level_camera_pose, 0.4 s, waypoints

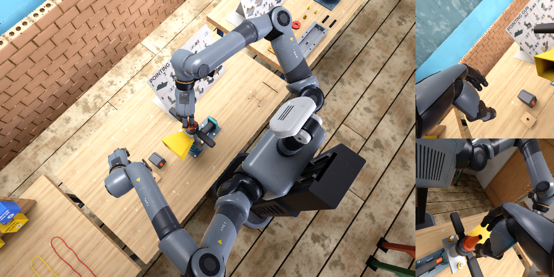R -66 903 364, 0 100 -2, -9 -2 -100, 40, tips 17 18 123, 26 75 125, 6 75 124, -13 41 66. L -304 969 197, 0 100 0, 51 0 -86, 53, tips 16 -12 124, 27 -81 125, 6 -81 125, -13 -40 66. Base. Camera 1302, 0 96 29, 100 0 0
R484726341500600498491498400040t500500500i500500500m500500500r500500500 L424742299500600500551500414053t500500500i500500500m500500500r500500500 B500500500

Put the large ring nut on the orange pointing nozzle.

R491727379500600499449499414070t500485500i501515500m500515500 Lr500500499
